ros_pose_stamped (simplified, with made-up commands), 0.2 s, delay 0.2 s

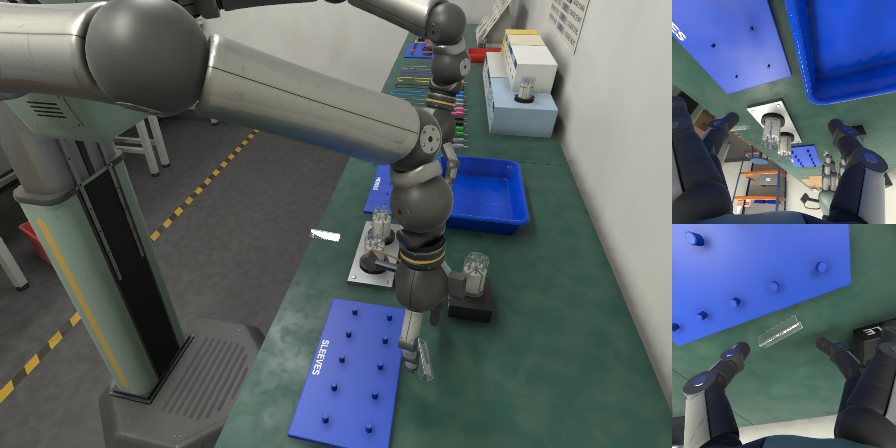R 674 -219 49, 11 -5 -99, 27 96 -2, 78, tips 0 -50 145, 23 102 129, 0 45 146, -23 101 131. L 630 165 107, -15 -34 -93, 92 -39 0, 105, tips 0 62 145, 23 -102 129, 0 -61 147, -23 -102 129. Base. Camera 664 -664 568, -21 79 -58, 97 24 -3
right_pose: {position: {x: 0.6742, y: -0.2185, z: 0.0493}, orientation: {x: 0.137, y: 0.989, z: -0.019, w: 0.059}}
right_gripper: {position: 0.0775}
right_thumb: {thumb_x: 0.0000, thumb_y: -0.0503, thumb_z: 0.1452}
right_index: {index_x: 0.0230, index_y: 0.1024, index_z: 0.1292}
right_middle: {middle_x: 0.0000, middle_y: 0.0450, middle_z: 0.1465}
right_ring: {ring_x: -0.0230, ring_y: 0.1006, ring_z: 0.1310}
left_pose: {position: {x: 0.6298, y: 0.1647, z: 0.1068}, orientation: {x: 0.817, y: 0.545, z: -0.159, w: 0.104}}
left_gripper: {position: 0.1053}
left_thumb: {thumb_x: 0.0000, thumb_y: 0.0624, thumb_z: 0.1451}
left_index: {index_x: 0.0230, index_y: -0.1024, index_z: 0.1293}
left_middle: {middle_x: 0.0000, middle_y: -0.0605, middle_z: 0.1470}
left_ring: {ring_x: -0.0230, ring_y: -0.1024, ring_z: 0.1292}
base: {forward: 0.0000, left: 0.0000, turn_left: 0.000}

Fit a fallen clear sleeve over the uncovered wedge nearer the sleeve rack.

right_pose: {position: {x: 0.6745, y: -0.2242, z: 0.0457}, orientation: {x: 0.000, y: 0.999, z: -0.005, w: 0.049}}
right_gripper: {position: 0.0766}
right_thumb: {thumb_x: 0.0000, thumb_y: -0.0481, thumb_z: 0.1452}
right_index: {index_x: 0.0230, index_y: 0.1028, index_z: 0.1296}
right_middle: {middle_x: 0.0000, middle_y: 0.0463, middle_z: 0.1464}
right_ring: {ring_x: -0.0230, ring_y: 0.1028, ring_z: 0.1295}
left_pose: {position: {x: 0.6297, y: 0.1647, z: 0.1063}, orientation: {x: 0.817, y: 0.545, z: -0.159, w: 0.104}}
left_gripper: {position: 0.1060}
left_thumb: {thumb_x: 0.0000, thumb_y: 0.0628, thumb_z: 0.1450}
left_index: {index_x: 0.0230, index_y: -0.1023, index_z: 0.1294}
left_middle: {middle_x: 0.0000, middle_y: -0.0613, middle_z: 0.1469}
left_ring: {ring_x: -0.0230, ring_y: -0.1023, ring_z: 0.1293}
base: {forward: -0.0001, left: 0.0002, turn_left: 0.000}
